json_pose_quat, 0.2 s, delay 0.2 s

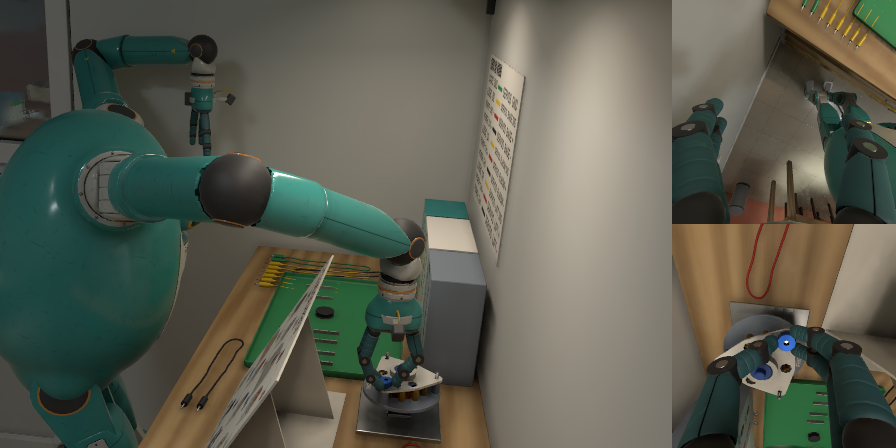R 411 -467 101, 0 0 -100, -96 29 0, 12, tips 0 -14 146, 12 14 147, -12 15 147. L 253 375 299, 0 0 -100, 0 -100 0, 126, tips 0 75 145, 12 -74 147, -12 -74 147. Base. Camera -51 -1385 691, 34 89 -31, 94 -34 7
{"right": {"position": [0.411, -0.467, 0.101], "rotation": [0.001, 0.596, -0.803, 0.001], "gripper": 0.012, "thumb": [0.000, -0.014, 0.146], "index": [0.012, 0.014, 0.147], "middle": [-0.012, 0.015, 0.147]}, "left": {"position": [0.253, 0.375, 0.299], "rotation": [0.001, -1.000, 0.000, -0.001], "gripper": 0.126, "thumb": [0.000, 0.075, 0.145], "index": [0.012, -0.074, 0.147], "middle": [-0.012, -0.074, 0.147]}, "base": [0.000, 0.000, 0.000]}

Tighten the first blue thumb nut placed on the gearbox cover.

{"right": {"position": [0.410, -0.468, 0.101], "rotation": [0.002, 0.172, -0.985, 0.001], "gripper": 0.000, "thumb": [0.000, -0.004, 0.141], "index": [0.012, 0.006, 0.144], "middle": [-0.012, 0.006, 0.144]}, "left": {"position": [0.253, 0.376, 0.299]}}
